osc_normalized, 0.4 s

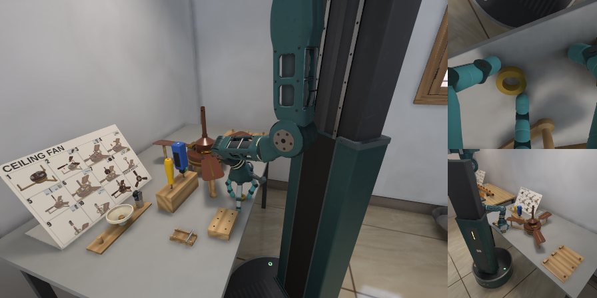R 97 -183 737, 1 -1 -100, 100 0 1, 76, tips 0 -37 152, 56 33 152, -32 18 153. Base. Camera 371 418 1249, -30 -86 -41, -94 34 -3

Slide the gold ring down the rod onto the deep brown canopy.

[0.000, 0.000, 0.000, 0.000, 0.000, 0.000, 0.07, 0.000, 0.044, 0.000, 0.000, 0.000, 0.000, 0.021, -0.013, 0.006, 0.000, 0.000, 0.000]
